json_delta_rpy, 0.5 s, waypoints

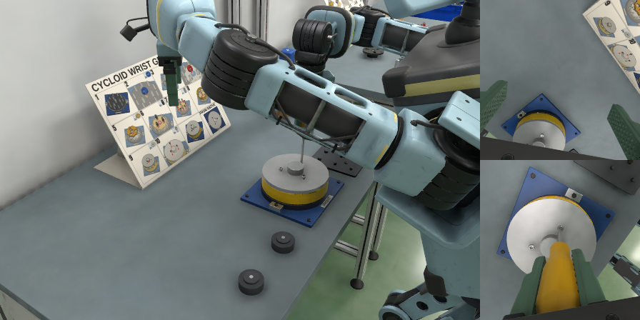R 390 -17 195, -1 1 -100, -77 -64 0, 27. L 618 188 302, 0 0 -100, 60 -80 0, 110. Base. Camera 12 855 688, 46 -70 -54, -84 -54 0

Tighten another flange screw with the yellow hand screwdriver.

{"right": {"position": {"x": 0.9, "y": -0.1, "z": -2.7}, "rotation": {"roll": 0.1, "pitch": 0.0, "yaw": 3.0}, "grip": 0.00}, "left": {"position": {"x": 0.0, "y": 0.0, "z": -0.4}}, "base": {"forward": -0.2, "left": -0.1, "turn_left": 0.0}}
